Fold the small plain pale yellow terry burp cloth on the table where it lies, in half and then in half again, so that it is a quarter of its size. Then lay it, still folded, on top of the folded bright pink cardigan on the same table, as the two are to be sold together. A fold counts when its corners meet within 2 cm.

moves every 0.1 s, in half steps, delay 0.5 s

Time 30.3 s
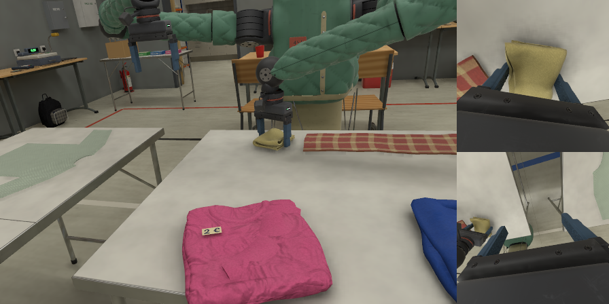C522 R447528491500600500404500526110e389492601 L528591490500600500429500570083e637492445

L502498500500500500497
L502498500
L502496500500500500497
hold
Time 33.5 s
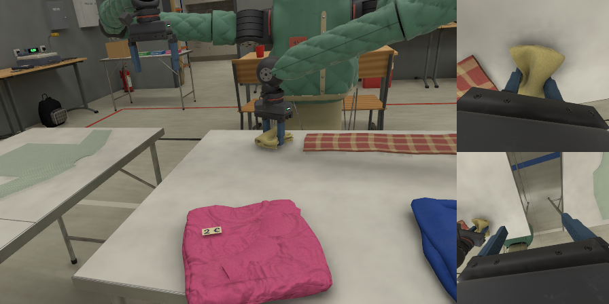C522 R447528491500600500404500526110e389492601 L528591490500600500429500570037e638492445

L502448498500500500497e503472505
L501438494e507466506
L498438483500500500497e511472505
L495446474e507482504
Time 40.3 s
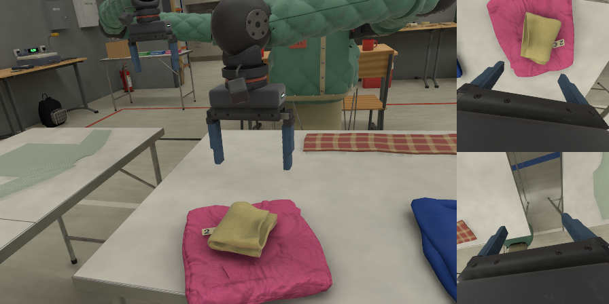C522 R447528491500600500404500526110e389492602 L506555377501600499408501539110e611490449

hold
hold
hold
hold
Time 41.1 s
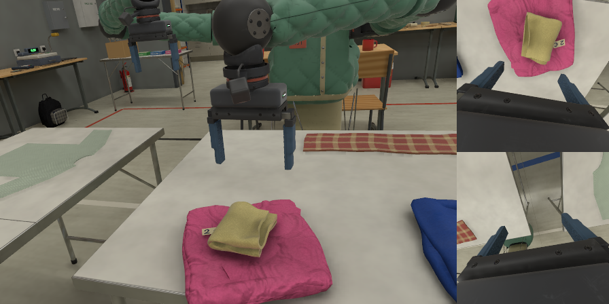C522 R447528491500600500404500526110e389492602 L506554377501600500408501539110e611490449

hold
hold
hold
hold
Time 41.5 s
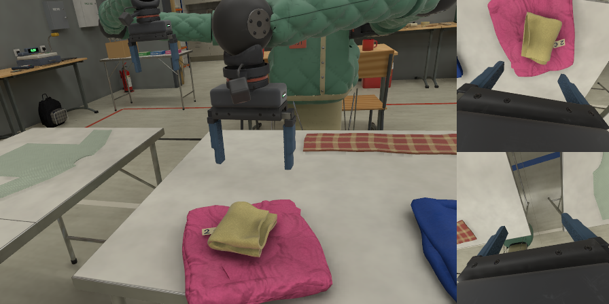C522 R447528491500600500404500526110e389492602 L506554377501600500408501539110e611490449

done
